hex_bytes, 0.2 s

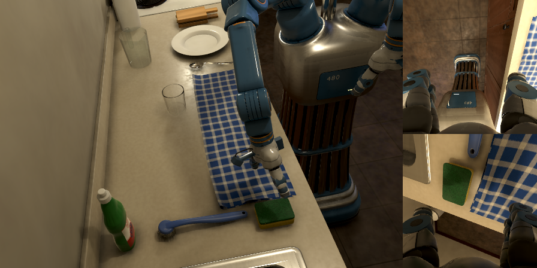R 96 744 576, 17 97 -20, -32 24 92, 115, tips 0 -72 116, 15 70 117, -15 71 117. L 408 601 733, 0 100 0, -99 0 -14, 115, tips 0 72 116, 15 -71 117, -15 -71 117. Camera 850, -8 70 71, 99 12 0

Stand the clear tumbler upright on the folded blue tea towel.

9609217407DA8A383C000800800800800800800800800800800800800800800800000800800800800800800800800800
